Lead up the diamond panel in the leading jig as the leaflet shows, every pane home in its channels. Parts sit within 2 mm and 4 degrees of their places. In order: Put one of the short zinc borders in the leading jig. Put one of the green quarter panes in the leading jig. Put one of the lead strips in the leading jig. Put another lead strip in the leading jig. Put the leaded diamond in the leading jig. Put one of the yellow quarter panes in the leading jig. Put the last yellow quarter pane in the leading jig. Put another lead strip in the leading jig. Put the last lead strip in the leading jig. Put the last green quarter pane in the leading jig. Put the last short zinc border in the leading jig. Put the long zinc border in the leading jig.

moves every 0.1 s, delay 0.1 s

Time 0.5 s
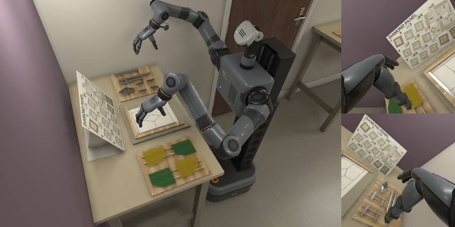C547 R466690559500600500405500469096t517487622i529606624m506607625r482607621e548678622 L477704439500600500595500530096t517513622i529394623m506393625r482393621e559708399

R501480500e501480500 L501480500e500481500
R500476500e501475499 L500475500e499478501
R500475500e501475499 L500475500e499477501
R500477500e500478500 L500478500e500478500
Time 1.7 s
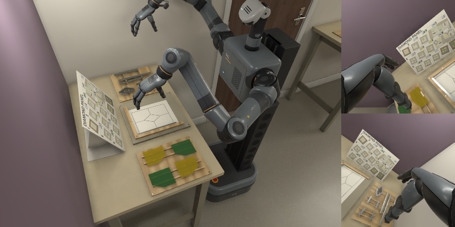C547 R466662559500600500405500469096t517487622i529606624m506607625r482607621e548649622 L478675439500600500595500530096t517513622i529394623m506393625r482393621e559680399

R500479500e500479500 L500479500e500479500
R500479500e500479500 L500478500e500479500
R500479500e500479500 L500479500e500479500
R501479500e500480500 L500480500e500480500
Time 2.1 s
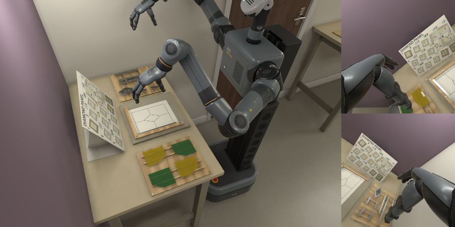C547 R466653559500600500405500469096t517487622i529606624m506607625r482607621e548640622 L478666439500600500595500530096t517513622i529394623m506393625r482393621e559670399

R500479500e500479500 L500479500e500480500
R500479500e500479500 L501479500e500479500
R500478500e500479500 L501479500e501479500
R501481500e500481500 L500481500e501480500
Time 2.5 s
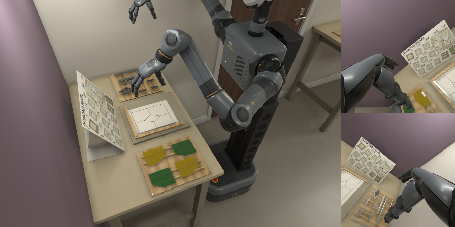C547 R466643559500600500405500469096t517487622i529606624m506607625r482607621e548631622 L478657439500600500595500530096t517513622i529394623m506393625r482393621e559661399

R501483500e499484501 L500483500e501482499
R500488500e498488502 L500488499e502485499
R499494500 L500493499
L500498500
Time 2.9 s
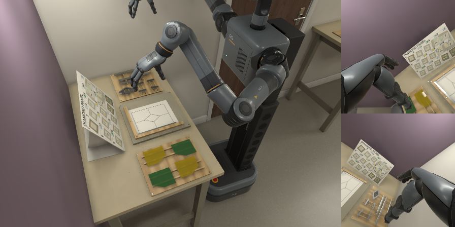C547 R466638559500600500405500469096t517487622i529606623m506607625r482607621e548626622 L478651439500600500595500530096t517513622i529394623m506393625r482393621e560655399

hold
hold
hold
R501499500
B504500496
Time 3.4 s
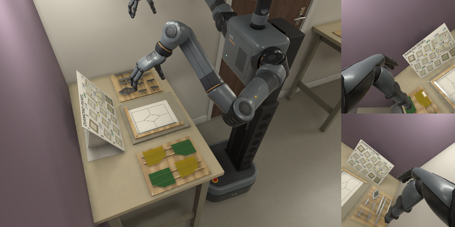C547 R466638559500600500405500469096t517487622i529606623m506607625r482607621e548626622 L478651439500600500595500530096t517513622i529394623m506393625r482393621e559655399

B516500485
B531499470
R494502500 L493503500 B541498459
B543498458
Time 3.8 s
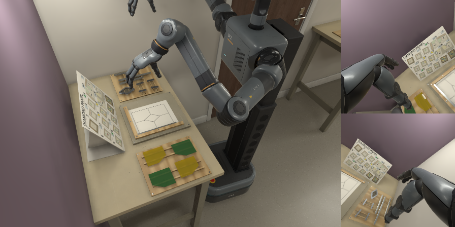C547 R463637565499600500403499475096t517487622i529606624m506607625r482607621e546626624 L467650444499600500597501525096t517513622i529394623m506393625r482393621e540655400

B536499467
B522500481
R509495499 L510495499
R515494498
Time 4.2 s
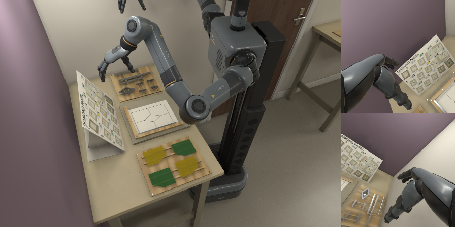C547 R449640575501600500401501484096t517487622i529606623m506607625r482607621e543627625 L443653454502600500599498516096t517513622i529394623m506393625r482393621e522655402

hold
hold
hold
hold
